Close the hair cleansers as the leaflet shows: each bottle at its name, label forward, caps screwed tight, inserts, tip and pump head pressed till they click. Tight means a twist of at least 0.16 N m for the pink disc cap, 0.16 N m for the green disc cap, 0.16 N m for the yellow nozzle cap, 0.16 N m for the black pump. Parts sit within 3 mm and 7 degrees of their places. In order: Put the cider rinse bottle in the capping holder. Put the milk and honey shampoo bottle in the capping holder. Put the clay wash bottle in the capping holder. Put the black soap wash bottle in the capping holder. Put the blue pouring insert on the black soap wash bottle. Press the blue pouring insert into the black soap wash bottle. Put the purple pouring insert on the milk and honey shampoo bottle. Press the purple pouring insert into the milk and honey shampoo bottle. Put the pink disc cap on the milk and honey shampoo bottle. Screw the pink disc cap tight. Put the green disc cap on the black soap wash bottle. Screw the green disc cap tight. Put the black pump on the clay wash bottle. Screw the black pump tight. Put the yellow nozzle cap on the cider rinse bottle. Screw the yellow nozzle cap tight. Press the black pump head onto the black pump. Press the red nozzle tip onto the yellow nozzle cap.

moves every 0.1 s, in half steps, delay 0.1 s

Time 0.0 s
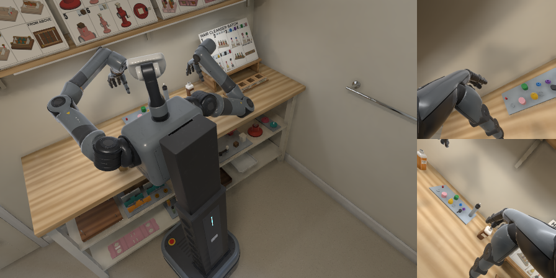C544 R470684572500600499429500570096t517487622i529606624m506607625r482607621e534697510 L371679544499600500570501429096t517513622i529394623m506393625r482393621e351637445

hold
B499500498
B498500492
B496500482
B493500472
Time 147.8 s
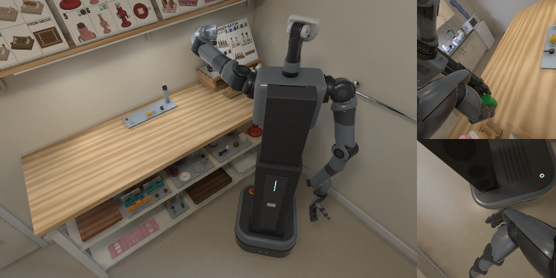C544 R645854432521546414453582532096t517487622i529606623m506607625r482607621e650725454 L493700623500600499501501600024t517474623i525434625m506434624r486457556e484637564

L600500531500470500500
L600504531500470500500
L600506531501470499500
L600508531501470499500
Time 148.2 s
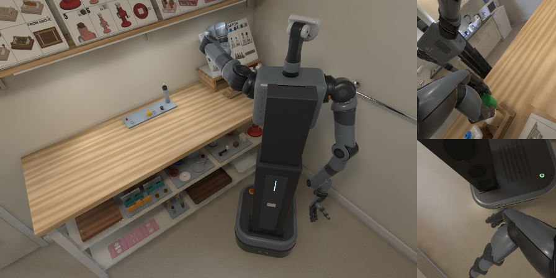C544 R645854432521546414453582532096t517487622i529606623m506607625r482607621e650724454 L515700629500600499479501598024t517474623i525434625m506434624r486457556e494640572

L602510529501470499500
L599518529501470499500
L593528526501470499500
L571538520501476499500
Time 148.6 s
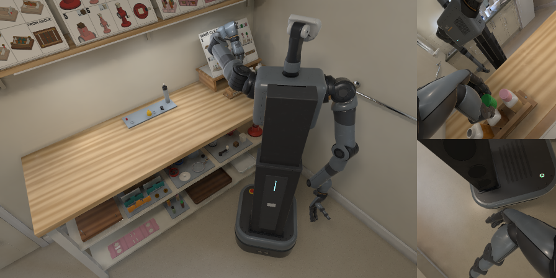C544 R645854432521546414453582532096t517487622i529606623m506607625r482607621e650724454 L536703635501600499457501590024t517474623i525434625m506434624r486457556e505645578

L537542512
L510534504
hold
L500502500
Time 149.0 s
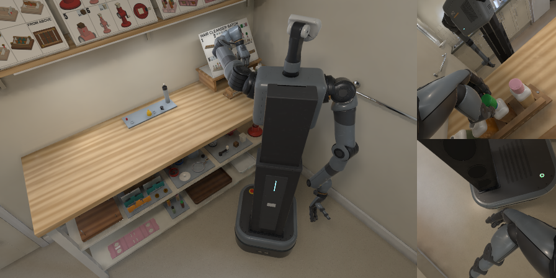C544 R645854432521546414453582532096t517487622i529606623m506607625r482607621e650724454 L543710637501600499450501587024t517474623i525434625m506434624r486457556e510651580

hold
hold
hold
L500506500
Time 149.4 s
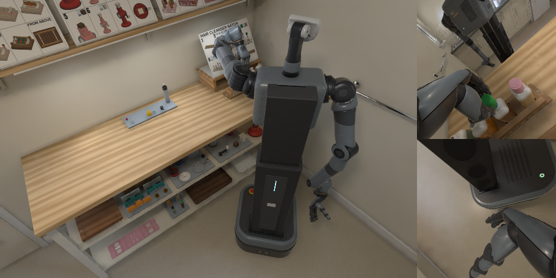C544 R645854432521546414453582532096t517487622i529606623m506607625r482607621e650724454 L544710637501600500450501587024t517474623i525434625m506434624r486457556e510651580

L501510499
L503514497
L503512497
L501512499
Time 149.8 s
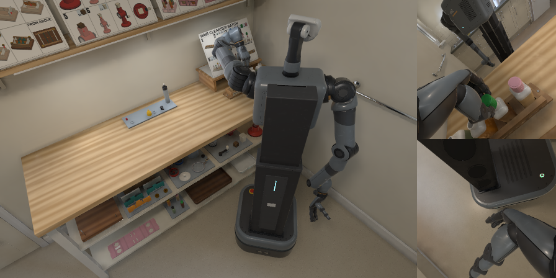C544 R645854432521546414453582532096t517487622i529606623m506607625r482607621e650724454 L544712637501600500451501587024t517474623i525434625m506434624r486457556e510652580

L501510499
L500510500
L501510501
L501510501t500494499i500503499m500502500
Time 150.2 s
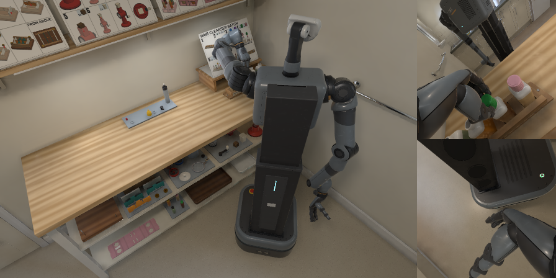C544 R645854432521546414453582532096t517487622i529606623m506607625r482607621e650724454 L544715637501600500451501587024t517474623i525434625m506434624r486457556e510653580

L501508501500506500500r500500501
L500506500500542500500
L500504500500582500500i500504499m500503499
L501504501500600503500t500492498m500504499
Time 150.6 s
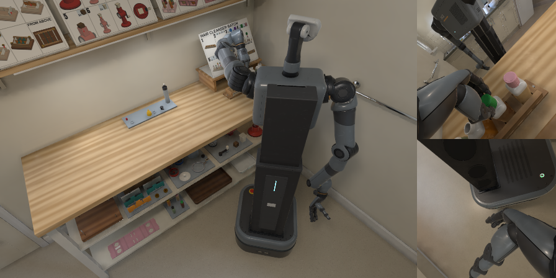C544 R645854432521546414453582532096t517487622i529606623m506607625r482607621e650724454 L544716637502600500469501595024t517475623i525434624m506434625r486457557e514654581

L500504503500604503500t501490498i500505499
L500504503500604500500t501489498i500506499m500505499
L497504503500604500500m500505498r500500499
L497504503500604503500e500438494
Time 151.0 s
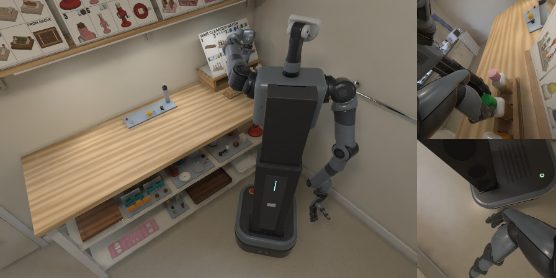C544 R645854432521546414453582532096t517487622i529606623m506607625r482607621e650724454 L544716638501600499543500590023t517474623i525434625m506434625r486457557e525651583

L500504503500604503500
L500504503500604500500t500491498i500505499m500504499
L500504503500602500500t500492498
L500504503500602500500
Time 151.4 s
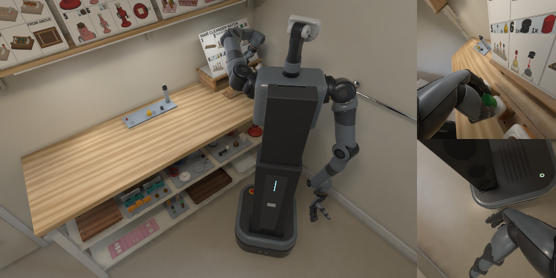C544 R645854432521546414453582532096t517487622i529606623m506607625r482607621e650725454 L545716638500600499594501534024t517474624i525434625m506434624r486457556e522638581

L500504503500602500500i500504499m500503499
L501502501500602500500
L501502501500602500500t500491498i500504499m500504499e444458468
L501504501500602500500
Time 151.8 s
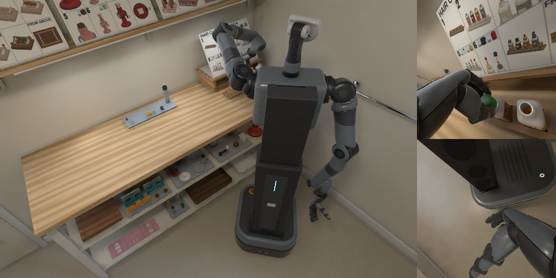C544 R645854432521546414453582532096t517487622i529606623m506607625r482607621e650725454 L545716639499600499595501469024t517474623i525434625m506434624r486457556e512627576

L501504499500602500500t500490498i500505499
L501504499500602500500
L501504499501600499500
L499504499500594497500
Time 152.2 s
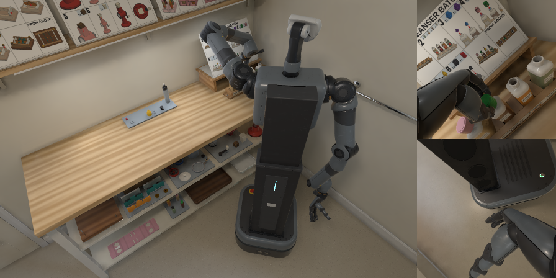C544 R645854432521546414453582532096t517487622i529606623m506607625r482607621e650724454 L546716638498600500537501407024t516474623i525434625m506434625r486457556e498622568

L497504497499586499500e442514464
L500504497499580499500
L501504499499568499500t501491498
L499504501500546497500
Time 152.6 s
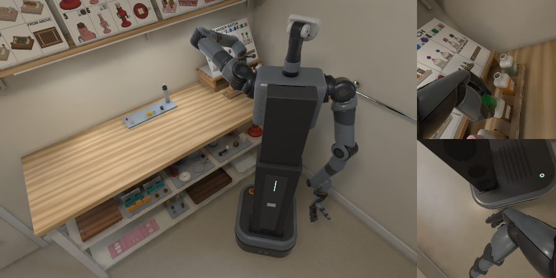C544 R645854432521546414453582532096t517487622i529606623m506607625r482607621e650724455 L546716637499600501476501403024t516474623i525434625m506434625r486457556e485625560

L497504503500520497500
Lt501492499i500504499
hold
hold
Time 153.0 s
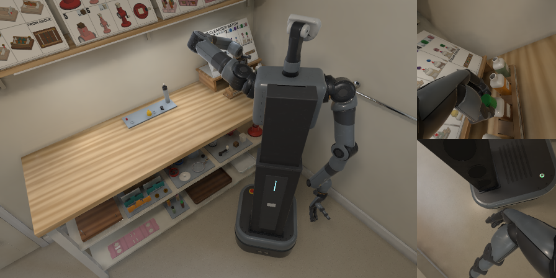C544 R645854432521546414453582532096t517487622i529606623m506607625r482607621e650724455 L546716637500600502461502408024t516475624i525434625m506434625r486457556e481628558

L499502501t500496499i500502499m500502499
L497502500t500500499i500499500m500499500
L497500500t500501500i500499500
L497498500t500501500i500498500m500498500
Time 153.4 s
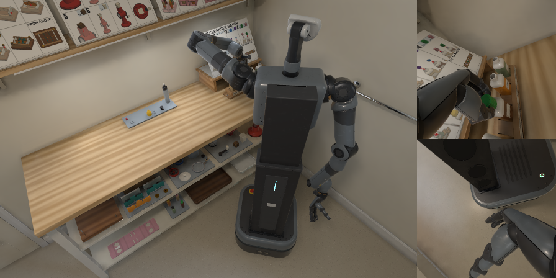C544 R645854432521546414453582532096t517487622i529606623m506607625r482607621e650724455 L546716637500600502461501408025t516475624i525434624m506434624r486457556e481628558

L499498499499482501500t500502500i500498500m500498500
L500500497499456501500t500503500i500497500m500496500
L503498500500440500500t500507500i501492500m500492500r500501504
L500498503501428501500t500505500m500493500r500503506
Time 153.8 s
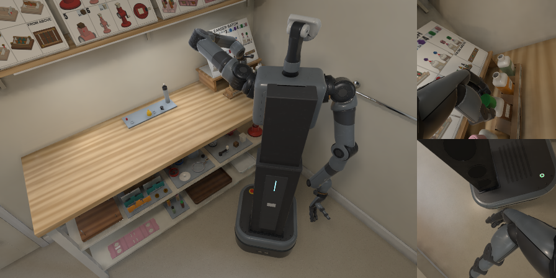C544 R645854432521546414453582532096t517487622i529606623m506607625r482607621e650724455 L546716637500600500481500402032t516478624i526430625m506429625r486457556e483626559

L500498503501412501500r500503507
L501498504501400501500m500499500r500501506
L501498504501398501500r500500504
L503500503500398503500r500499503
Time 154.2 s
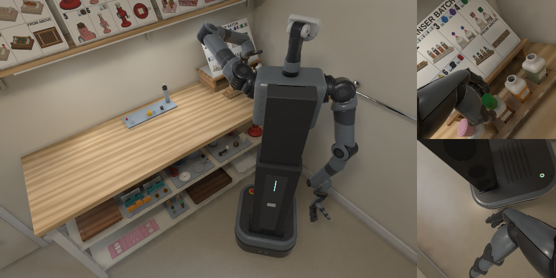C544 R645854432521546414453582532096t517487622i529606623m506607625r482607621e650724455 L545716637499600500545501411042t516482623i526424625m506424625r487460564e494623565

L501500501499398501500e582514543
L500500500500398500500
L500498500500398500500
L501500499499398501500
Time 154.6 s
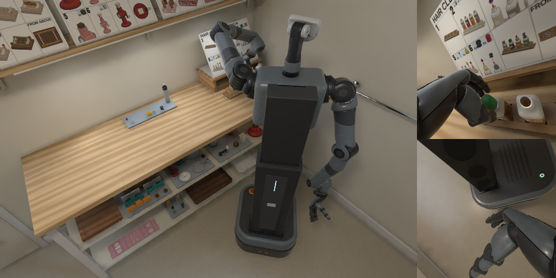C544 R645854432521546414453582532096t517487622i529606623m506607625r482607621e650724454 L545716638499600500594501466042t516483623i526424625m506424625r487459566e509625574

L501500501499398501500
L501502501499400501500
L500500500500400500500
L497500500500402500500
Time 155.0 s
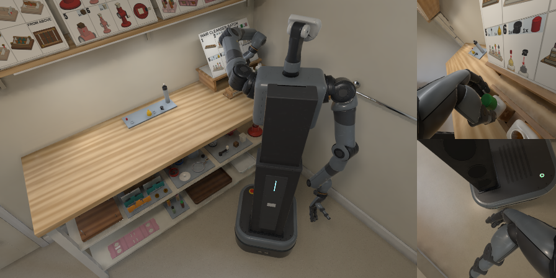C544 R645854432521546414453582532096t517487622i529606623m506607625r482607621e650724454 L545716638499600499591501540042t516483623i526424625m506424625r487459567e521636580

L497500500500402500500
L497502500500410500500
L499502501500426500500
L499500501500450500500
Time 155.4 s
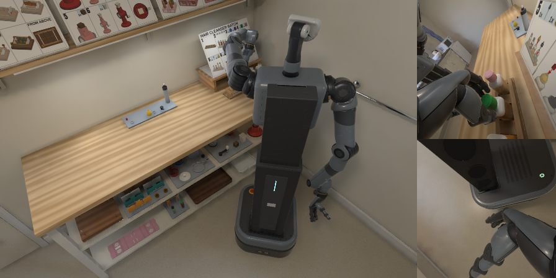C544 R645854432521546414453582532096t517487622i529606623m506607625r482607621e650724454 L544716638500600498544501590042t516483623i526424625m506424625r487459567e525649583

hold
L500500497501496499500
hold
hold
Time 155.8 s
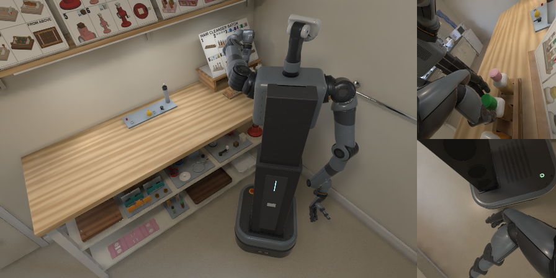C544 R645854432521546414453582532096t517487622i529606623m506607625r482607621e650724454 L544716638501600499529501596042t516483623i526424625m506424625r487459567e525652583

hold
Lt501494500i499505500m500506500
Lt501489500i499511500m500511500
Lt501495500i500502500m500502500
Lt501484496i499507498m500507497r500500498
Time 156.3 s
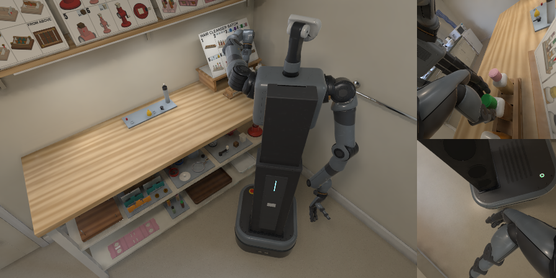C544 R645854432521546414453582532096t517487622i529606623m506607625r482607621e650724454 L544716638501600499529501596032t517478624i526429625m506429625r487459567e525652583

Lt500502500i500504500m500504500r500501500
Lt500492498i500506499m500506499
Lt502479494i499511498m500511497r500500498
Lt504465486i499515495m500514493r500500497
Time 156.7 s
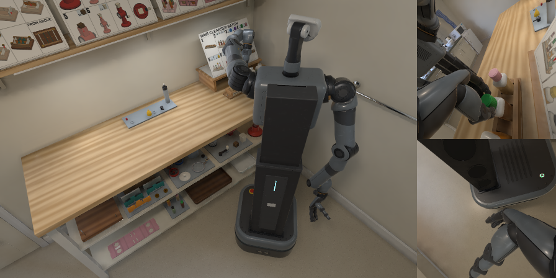C544 R645854432521546414453582532096t517487622i529606623m506607625r482607621e650724454 L544716638501600499529501596026t517475623i525433625m506433625r487460566e525652583

L500500500500522500500t504469488m500513494r500500497
L501500501500562500500t503471489m500514494r500500497
L503500500500592500500t503474491i499514496m500514495r500500497
L501500499501600501500t502476492i499513496m500512495r500500497e486434491
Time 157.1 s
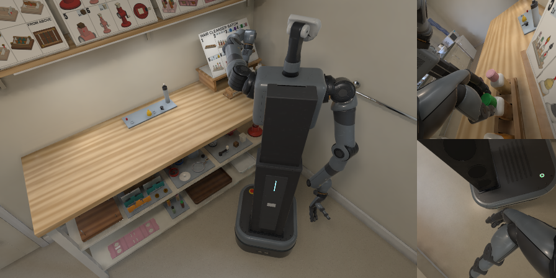C544 R645854432521546414453582532096t517487622i529606623m506607625r482607621e650724454 L544716638501600499548501588022t517472623i525433624m506434624r487460563e525649583

L499500499501600501500t502479493i499512497m500511496r500500497
L499500499500600500500t502481494i499511497m500510496
L499500499500600500500t501482495i499510498m500509497r500499498
L499500499500600500500t501483496i499509498
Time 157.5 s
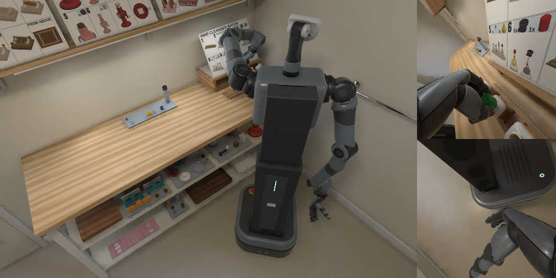C544 R645854432521546414453582532096t517487622i529606623m506607625r482607621e650724455 L545716638499600499595501530023t517472623i525433624m506434624r487460559e520636580

L499500499500600500500t501484496m500508498r500499499
L500500497500600500500i499508498r500499499e447458468
L499500499500598500500t501485496m500507498r500499499
L499502499500600500500i499507498r500499499
